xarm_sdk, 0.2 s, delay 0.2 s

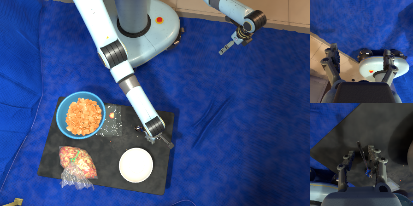R 601 -296 9, 0 0 -100, 23 -97 0, 36. L 488 241 144, -15 0 -99, 0 -100 0, 104. Camera 752 -404 1147, -24 18 -96, 59 80 0
right.set_servo_cartesian([600.8, -295.7, 8.8, 179.9, 0.2, 13.1])
right.set_gripper_position(295)
left.set_servo_cartesian([488.0, 241.3, 143.7, -179.9, 8.6, 0.1])
left.set_gripper_position(850)

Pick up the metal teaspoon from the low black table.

right.set_servo_cartesian([601.1, -295.5, 8.1, 179.9, 0.1, 12.9])
right.set_gripper_position(209)
left.set_servo_cartesian([488.5, 241.2, 143.5, -179.9, 8.6, 0.1])
